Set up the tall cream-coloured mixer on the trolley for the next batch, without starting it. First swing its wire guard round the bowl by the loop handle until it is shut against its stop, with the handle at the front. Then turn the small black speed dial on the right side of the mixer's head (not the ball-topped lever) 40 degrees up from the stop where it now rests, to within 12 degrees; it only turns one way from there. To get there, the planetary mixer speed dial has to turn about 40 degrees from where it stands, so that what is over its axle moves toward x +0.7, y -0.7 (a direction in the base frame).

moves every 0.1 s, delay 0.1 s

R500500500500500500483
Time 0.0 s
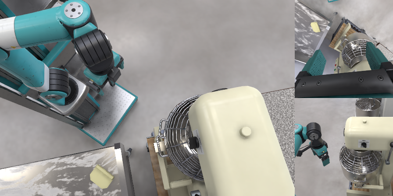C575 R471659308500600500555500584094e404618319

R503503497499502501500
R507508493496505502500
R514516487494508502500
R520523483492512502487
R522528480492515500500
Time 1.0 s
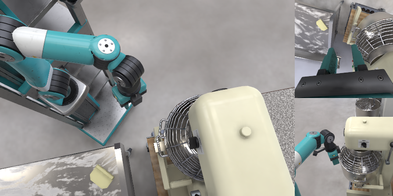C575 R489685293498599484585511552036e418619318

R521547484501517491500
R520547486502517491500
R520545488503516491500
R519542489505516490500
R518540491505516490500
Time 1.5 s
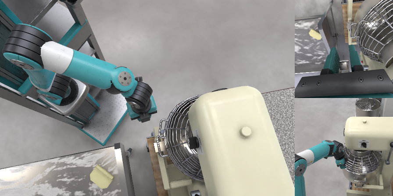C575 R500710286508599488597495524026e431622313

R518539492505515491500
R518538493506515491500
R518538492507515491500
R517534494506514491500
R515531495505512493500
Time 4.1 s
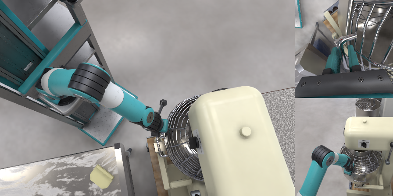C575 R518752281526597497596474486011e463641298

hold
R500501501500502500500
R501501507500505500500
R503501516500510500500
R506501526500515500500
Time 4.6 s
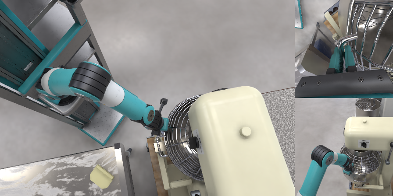C575 R519752284525597495595474481010e463640300

R510501532500519500500
R513501535500521500500
R516501535501521500500
R519501534501521500500
R520501532501521500500
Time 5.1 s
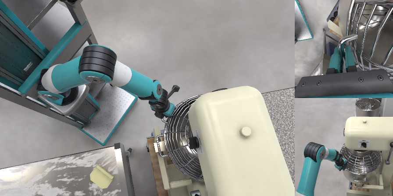C575 R526752302522597486583474450010e468642314

R523501531501521499500
R526501530501522499500
R528501527501521500500
R529501525501521500500
R530501522500521499500
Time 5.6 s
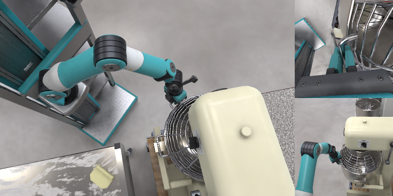C575 R540753317515597479559474423010e476651326

R530501520500520499500
R530501517501519499500
R528501514501518499500
R525501511501515499500
R522501508500513499500
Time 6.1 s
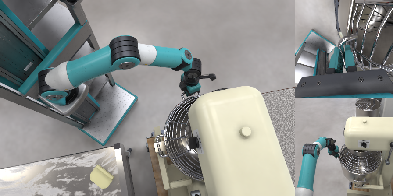C575 R555752325508597475533474409010e485665333

R518501506500511499500
R515501505501509499500
R510501504501507499500
R507501503501505498500
hold
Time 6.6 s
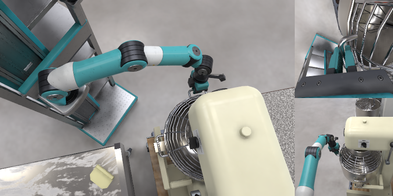C575 R561752327504597474521474406010e489676335

R503501502501503498516
hold
hold
R500499500
R500499500500500500500
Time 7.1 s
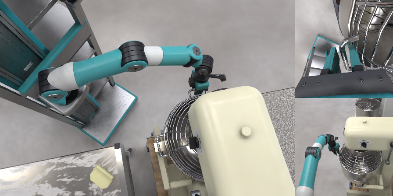C575 R562753327505597475518474405026e489676335

hold
hold
R499489503
R497476508
R491464517499496498500
R484459522497492496500
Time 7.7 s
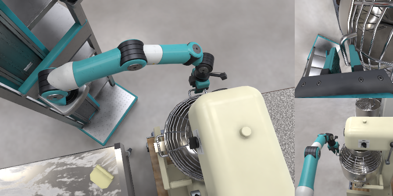C575 R561746329505597475519474405026e486670337

R477456519497488493500
R475460509497485491500
R475466498498484490500
R476471491499484489514
R477479482501484489500
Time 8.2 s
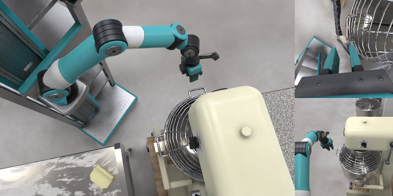C575 R549726334527593474537465414026e466642335

R478483478502484489500
R478487475502485488500
R477488473503486487500
R477489472503487486500
R478489470503488485500
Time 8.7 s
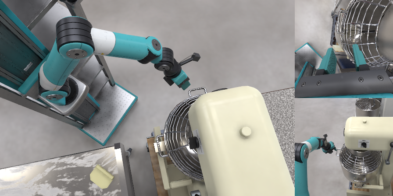C575 R538718322553584489551458425040e447628322

R479488469502490484500
R481486466502492483500
R483483464500493482500
R486481460498495481500
R490479458495496481500
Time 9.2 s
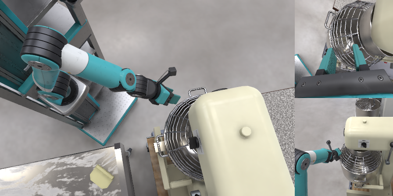C575 R527710304577564501547444432040e434623312

R493477455494497481500
R497476453492497482500
R502476452491497483500
R506476450491496483500
R507478453493496483500
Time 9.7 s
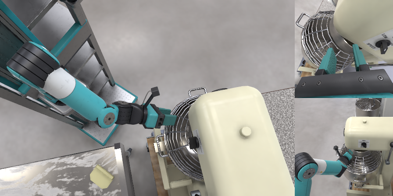C575 R526697280594535500529423443040e434625298

R506481459494496484500
R505484466496495486500
R503489476498496489500
R502493484499497492500
R502496492
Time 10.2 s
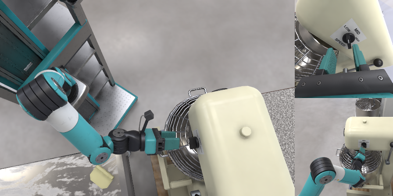C575 R528689261599511504512414451040e437632282

hold
hold
hold
hold
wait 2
R500500501
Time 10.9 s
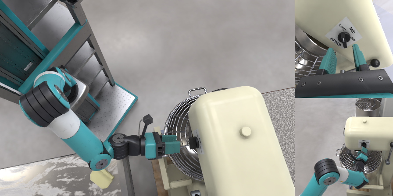C575 R528688260599509506511413451040e438632281

hold
R501500501
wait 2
R508500501
R517500502
R522500502
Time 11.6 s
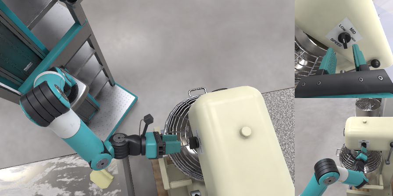C575 R531688261599509506511413451040e440633282

R522500501
R519501501
R516501502
R511501501
R507501500
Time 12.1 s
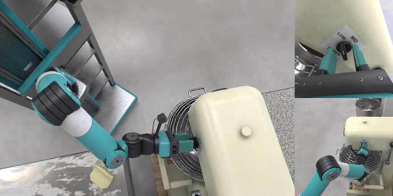C575 R541689262599509506511413451040e445635282

hold
hold
R500499500500500499460
hold
hold
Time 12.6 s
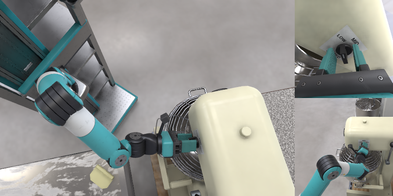C575 R542689261599508506510413451028e446636282

hold
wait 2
R500500500501500500500
R500500500505500501500
R500500500510500502500
R500500501514500503500
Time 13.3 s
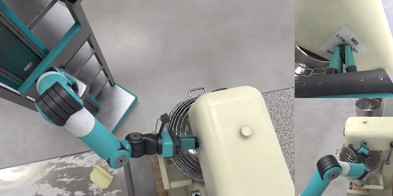C575 R542689261599509506511416447010e445635282

R500500501517500504500
R500500501518500504500
R500500501518500504500
R500501501518500504500
R500501501518500504500
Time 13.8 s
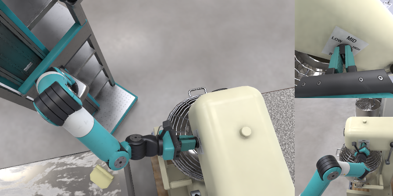C575 R542688261599513509515435426010e445635282

R500501501517500504500
R500501501517500503500
R500501501514500503500
R500501501511500502500
R500501502506500501500
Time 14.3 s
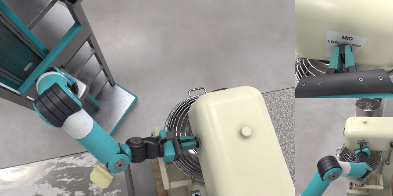C575 R542688261598516514519462409010e445636281

R500501502502500501530
hold
hold
hold
hold
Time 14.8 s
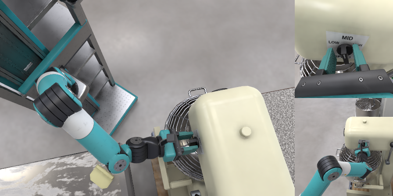C575 R542689262598517514519466408040e445636281

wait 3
R499500499
hold
R499500499
hold
hold
R490498499500500500519
R479496497500500500540
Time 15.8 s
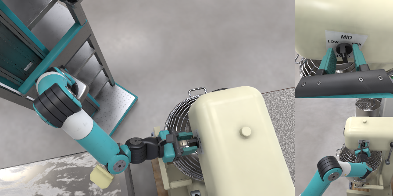C575 R541689261598517514519466408040e444635281

R468494495500500499540
R463494495500500500525
R462493495
R466494496
R474496496
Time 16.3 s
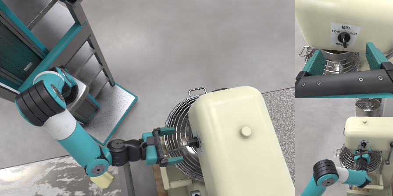C575 R524686259598517514519466408094e432630282

R483497498
R491499499
hold
hold
hold
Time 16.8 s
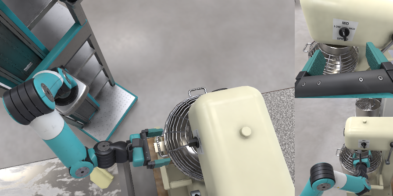C575 R517685258598517514519466408094e430629282

hold
hold
hold
hold
hold
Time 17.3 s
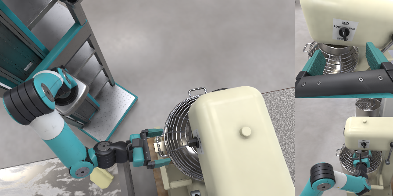C575 R517685258598517514519466408094e430629282

hold
hold
hold
hold
hold
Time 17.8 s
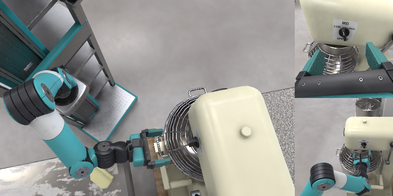C575 R517685258598517514519466408094e430629282

done
